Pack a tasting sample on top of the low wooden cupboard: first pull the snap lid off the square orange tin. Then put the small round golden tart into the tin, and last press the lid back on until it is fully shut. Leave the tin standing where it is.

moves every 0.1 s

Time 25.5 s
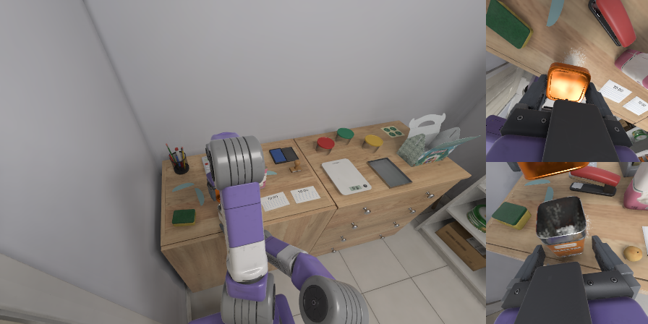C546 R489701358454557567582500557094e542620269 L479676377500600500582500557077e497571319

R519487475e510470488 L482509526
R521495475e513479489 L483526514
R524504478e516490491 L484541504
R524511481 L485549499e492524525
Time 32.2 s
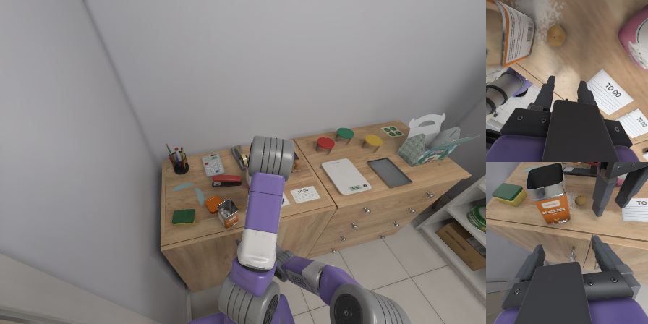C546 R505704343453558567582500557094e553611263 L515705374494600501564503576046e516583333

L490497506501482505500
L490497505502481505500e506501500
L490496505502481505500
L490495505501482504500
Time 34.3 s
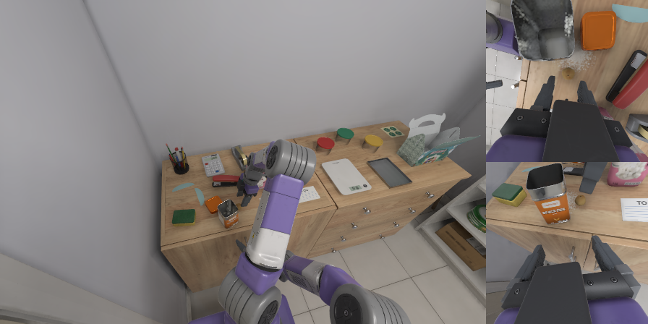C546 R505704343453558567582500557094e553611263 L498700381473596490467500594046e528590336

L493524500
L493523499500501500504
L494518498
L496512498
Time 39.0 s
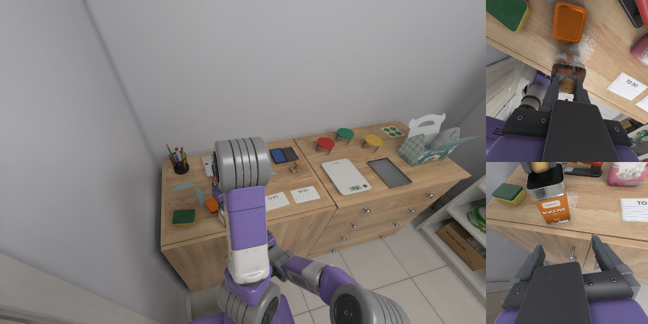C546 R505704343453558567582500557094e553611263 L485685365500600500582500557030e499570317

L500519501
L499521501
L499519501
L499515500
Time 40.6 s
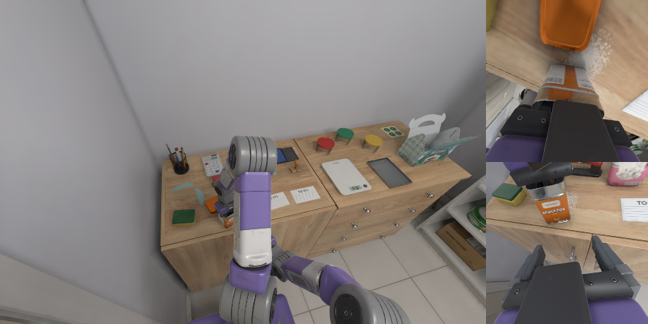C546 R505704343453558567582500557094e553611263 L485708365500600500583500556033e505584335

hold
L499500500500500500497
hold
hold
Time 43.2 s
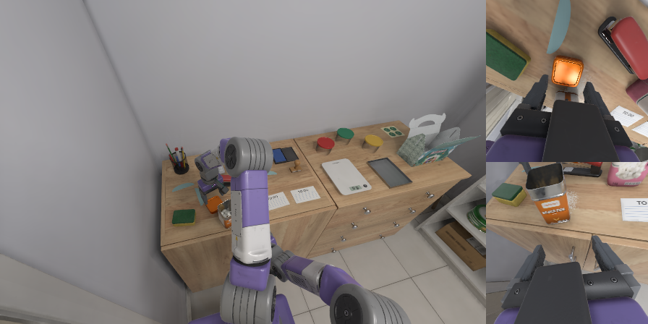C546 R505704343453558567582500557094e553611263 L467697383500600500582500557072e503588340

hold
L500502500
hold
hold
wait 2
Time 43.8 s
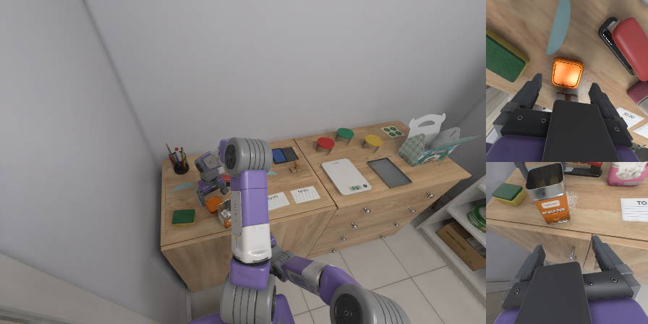C546 R505704343453558567582500557094e553611263 L467698383500600500582500557094e503589340

L501507500
L501514499500501500500
L500519499
L500521500500501500500
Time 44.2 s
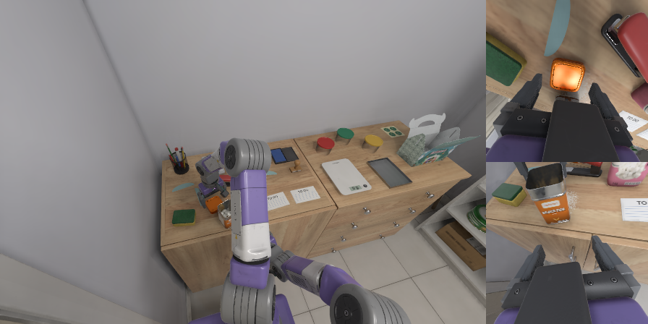C546 R505704343453558567582500557094e553611263 L467703383500600500583500556094e503592342

L500520501
L500517500
L500512499
L500508499
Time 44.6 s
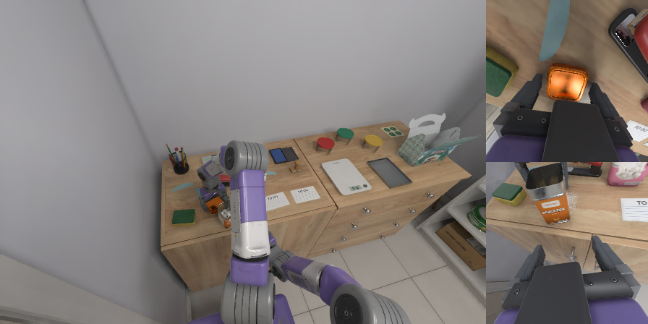C546 R505704343453558567582500557094e553611263 L468711383500600500583500556094e502597346

hold
hold
L500500500500500500472
hold
hold
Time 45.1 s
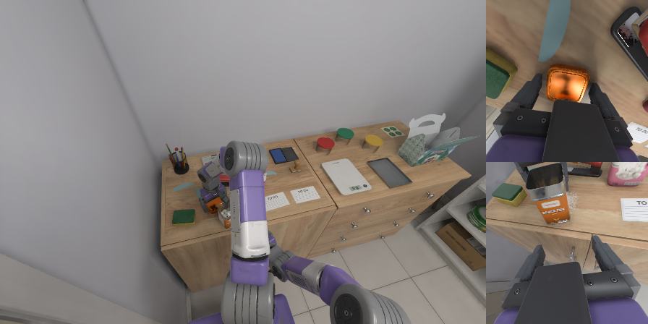C546 R505704343453558567582500557094e553611263 L467711383500600500583500556094e502597346

hold
hold
hold
hold
hold
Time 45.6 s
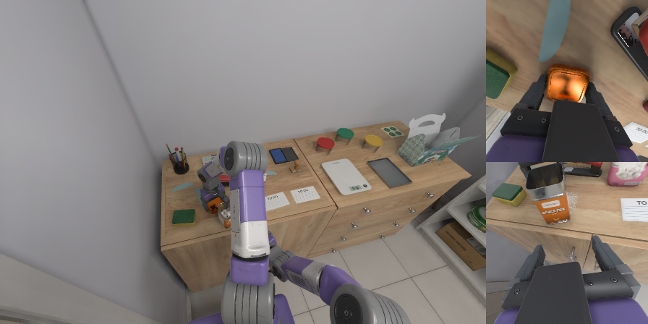C546 R505704343453558567582500557094e553611263 L467712383500600500583500556077e502597346

L500494500
L502487500
L505474501
L508463503501500500500
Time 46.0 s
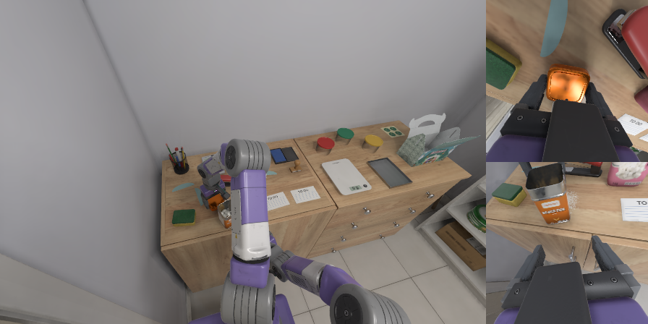C546 R505704343453558567582500557094e553611263 L469703383500600501583500556077e503593343

L510455503502500499500
L512451501503500499500
L513451497503500500500
L513456492503500500500
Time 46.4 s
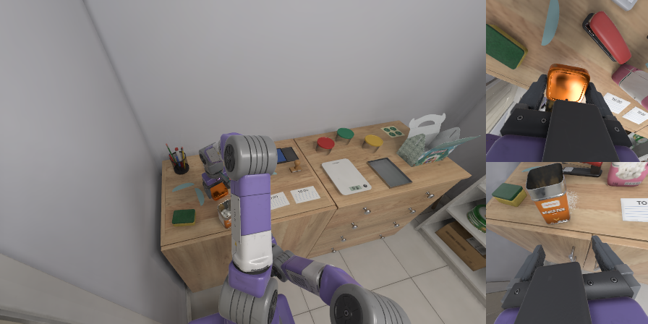C546 R505704343453558567582500557094e553611263 L474682383500600506583497555077e503579330

L515472481502500499500
L518489471502500499500
L518501465503500499500
L517507464
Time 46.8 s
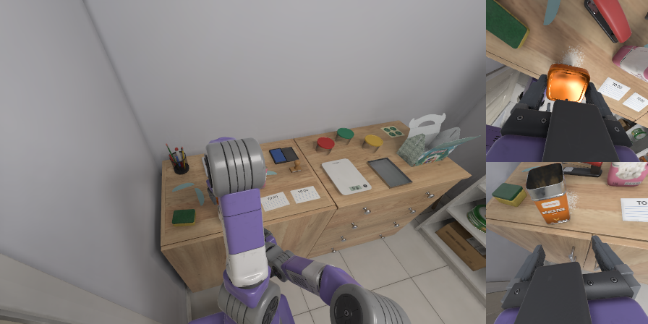C546 R505704343453558567582500557094e553611263 L481678370502600510583493555077e496568314

L512511473501500500500
L507514486
L504512495
L502509499500500500500
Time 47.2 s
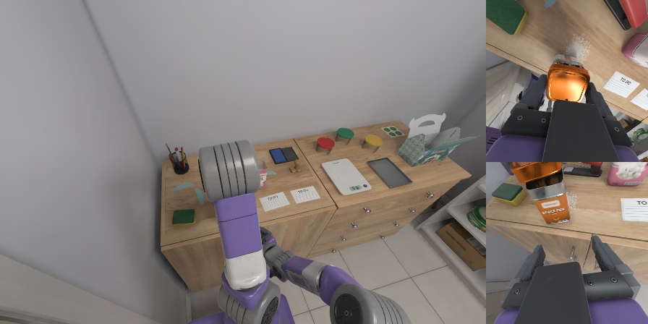C546 R505704343453558567582500557094e553611263 L485683364502599510583493555077e494567311

L500504500
hold
hold
hold
L500501500
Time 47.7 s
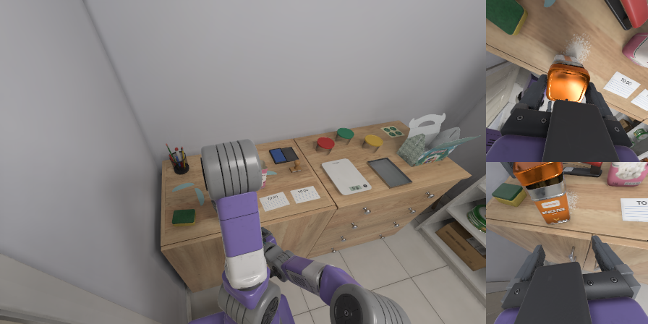C546 R505704343453558567582500557094e553611263 L485684364502599511583493555077e495567312

L500504499
L499506499
L500505500
L501504501
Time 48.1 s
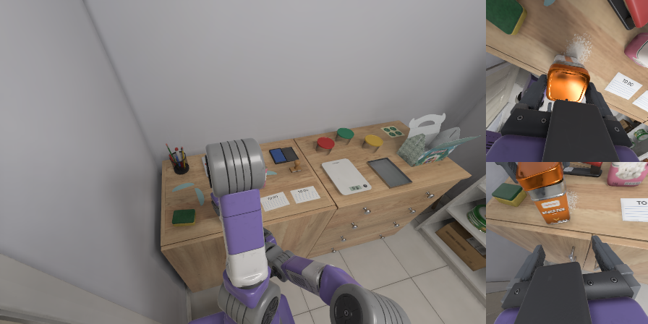C546 R505704343453558567582500557094e553611263 L484686364502599511583493555077e496568314

L501503502
L501501503
L501500503
L501501503498500500500
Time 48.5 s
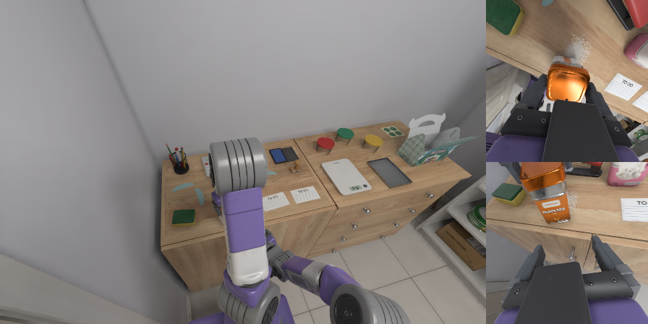C546 R505704343453558567582500557094e553611263 L485687365502599510583493555077e497569315

L501503502496500500500
L501504500494500501500
L500505499494500502500
L500504499495500501500
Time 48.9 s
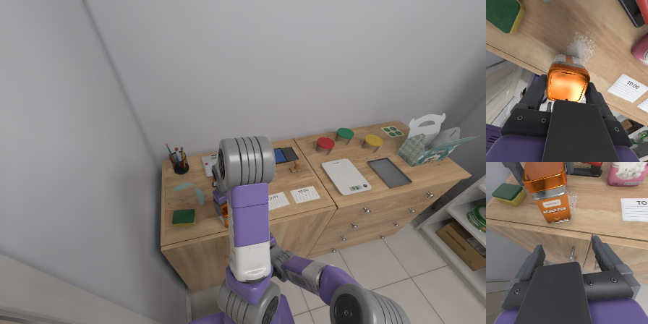C546 R505704343453558567582500557094e553611263 L485688365500600502583499555077e501571319

hold
L499501500
hold
hold
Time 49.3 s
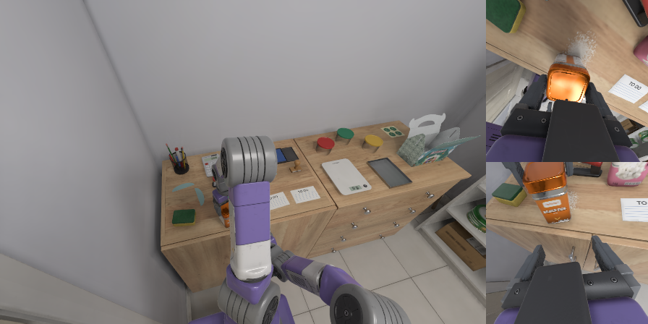C546 R505704343453558567582500557094e553611263 L485689365500600500583500556077e502572321

L501502500
L501505500
L500507499
L500508499
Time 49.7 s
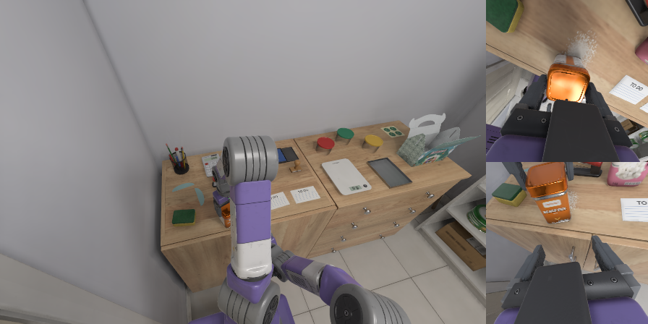C546 R505704343453558567582500557094e553611263 L485691365500600501583500556077e503573322

L500508499
L500510499
hold
hold
hold
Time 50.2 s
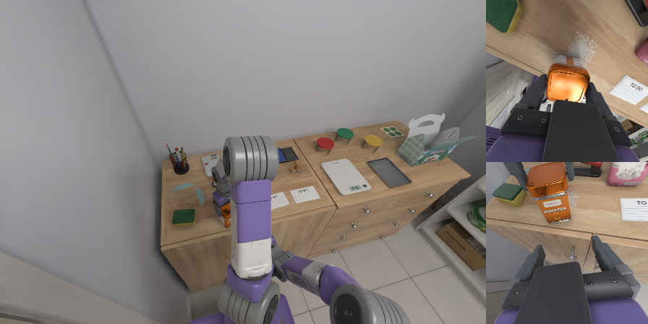C546 R505704343453557567582500557094e553611264 L485691366500600501583499556077e503573324

L500505500
L500501500499500500517
L500500500
hold
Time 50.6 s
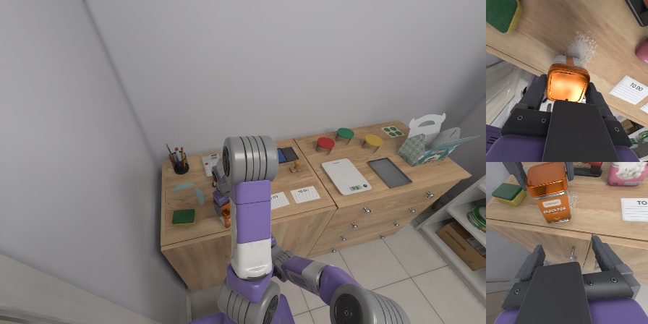C546 R505704343453558567582500557094e553611263 L485691365500600501583499556077e503573322

hold
hold
hold
L500499500
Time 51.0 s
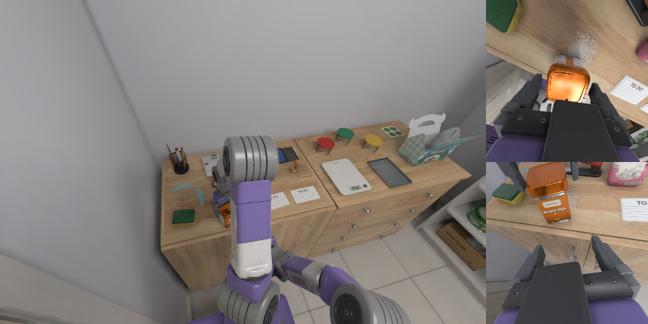C546 R505704343453558567582500557094e553611263 L485691365500600500583500556094e503573323

L500494500
L500487500
L500475499
L501465499
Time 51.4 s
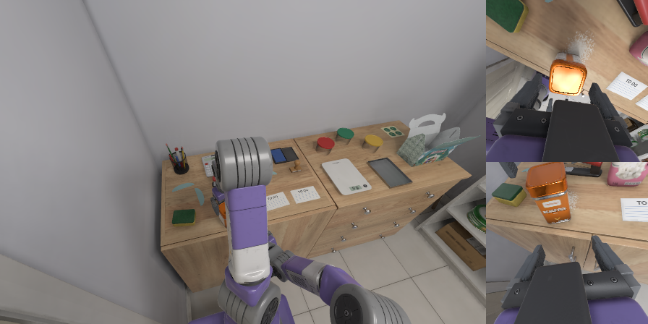C546 R505704343453558567582500557094e553611263 L485683365500600500583500556094e500570317

L500462500
L499464501
L499473501
L500484501
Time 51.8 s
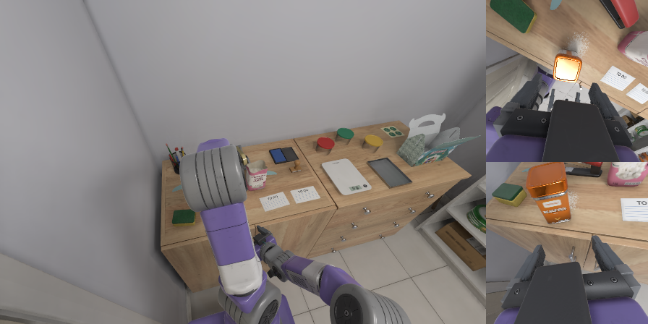C546 R505704343453558567582500557094e554611263 L485669365500600501583499556094e489566305

L500493500
hold
L500500500
hold
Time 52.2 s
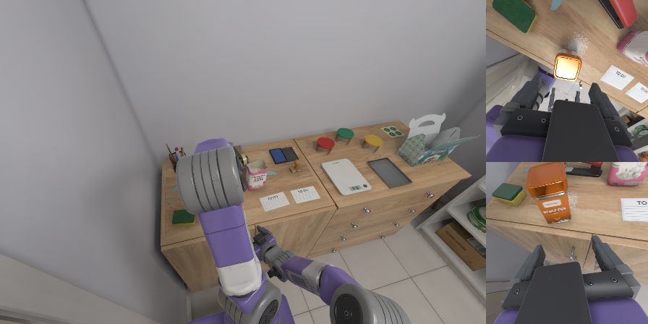C546 R505704343453558567582500557094e553611263 L485668365500600500583500556094e488565304

hold
hold
hold
hold
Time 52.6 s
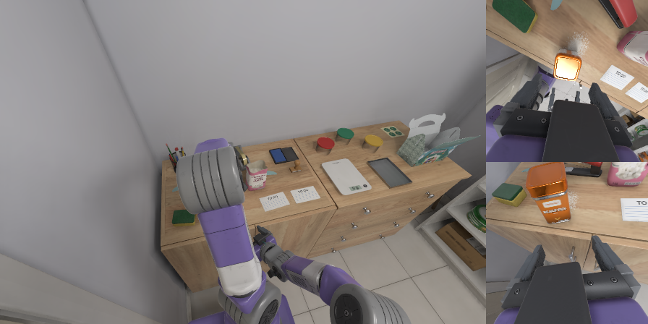C546 R505704343453558567582500557094e553611263 L485668365500600500583500556094e488565304

hold
hold
hold
hold
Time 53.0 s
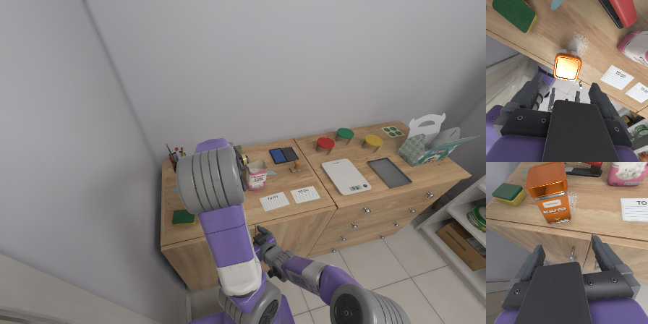C546 R505704343453558567582500557094e553611263 L485668365500600500583500556094e488565304

done
